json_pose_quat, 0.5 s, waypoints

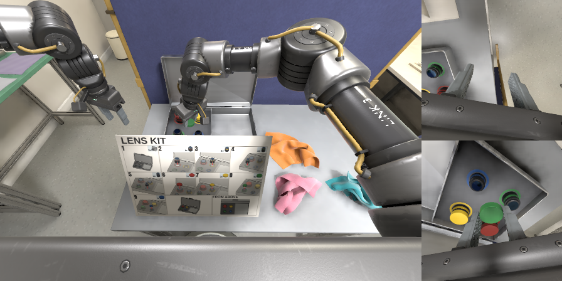R 564 87 123, 20 19 -96, -71 71 0, 37. L 522 337 181, 0 0 -100, 34 94 0, 60. Base. Head 0 54. Camera 123 0 602, 58 0 -81, 0 -100 0
{"right": {"position": [0.564, 0.087, 0.123], "rotation": [0.128, -0.378, 0.915, 0.051], "gripper": 0.037}, "left": {"position": [0.522, 0.337, 0.181], "rotation": [0.002, 0.173, 0.985, -0.001], "gripper": 0.060}, "base": [0.000, 0.000, 0.000], "head": [0.002, 0.947]}

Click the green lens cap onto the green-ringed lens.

{"right": {"position": [0.563, 0.145, 0.097], "rotation": [0.129, -0.354, 0.925, 0.048], "gripper": 0.027}}
